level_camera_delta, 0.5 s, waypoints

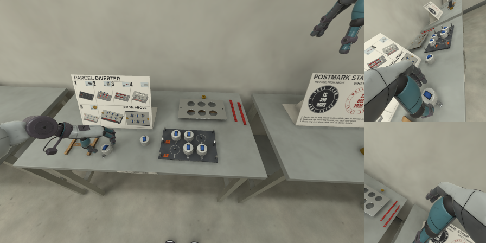R 493 172 504, 0 100 0, 4 0 100, 119, tips 21 -14 152, 30 130 154, 6 130 155. L -396 604 350, 1 100 0, -79 0 -61, 64, tips 22 -16 153, 30 -101 155, 6 -101 155. Base. Head 3 50. Camera 663, 0 77 64, 100 0 0

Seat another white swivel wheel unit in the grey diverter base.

R500500500t500500500 L501522499500500500498t500500500i500503500m500503500 B500500500
